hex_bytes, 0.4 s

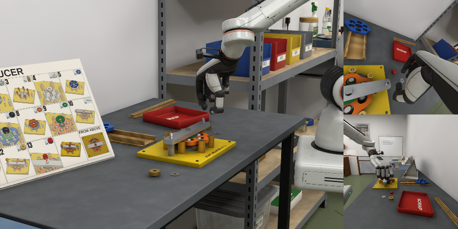R 117 415 1722, 0 100 1, -37 -1 93, 23, tips 24 35 155, 24 98 156, 9 61 105, -14 57 93, -30 56 84. Base. Camera 501, 0 24 97, 100 0 0

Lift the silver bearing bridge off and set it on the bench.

A2C64C7738027F8477D45800800800800800800800800800800800800800800800800800800
